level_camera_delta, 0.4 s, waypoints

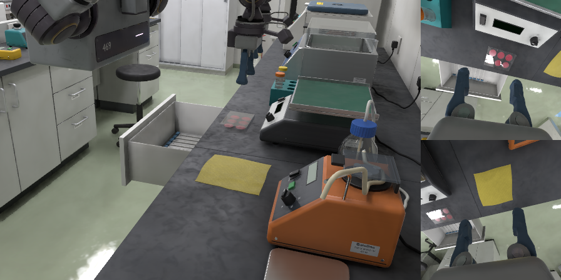R 92 242 906, 0 100 0, -28 0 -96, 72. L 156 265 1264, 0 100 0, -28 0 -96, 72. Base. Camera 1343, 2 41 91, 100 -4 0

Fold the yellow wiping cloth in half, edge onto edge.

R500501500500500500500 L500590500 B500500500
